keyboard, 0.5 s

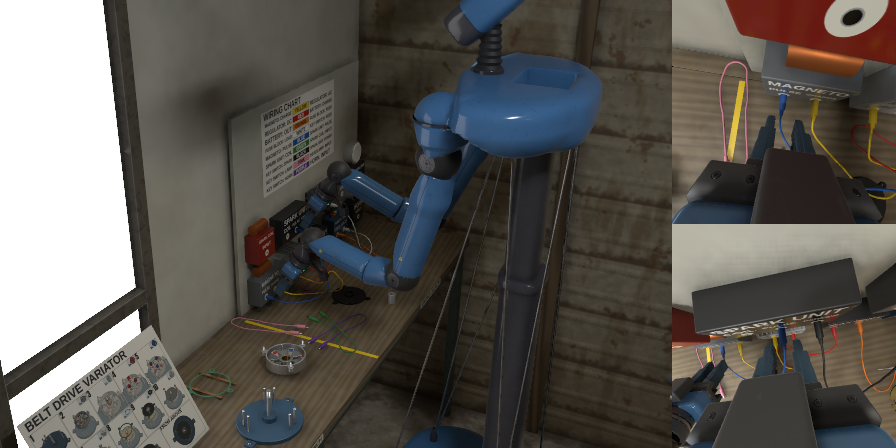R -87 1025 2286, -46 86 22, 43 0 90, 26. L -159 1166 2098, -44 87 23, 46 -1 89, 26. Base. Camera 1256, 0 41 91, 100 -1 0

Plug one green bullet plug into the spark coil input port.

R> d35 r24 w2 i1 q3 j1 L> d58 r8 s11 e13
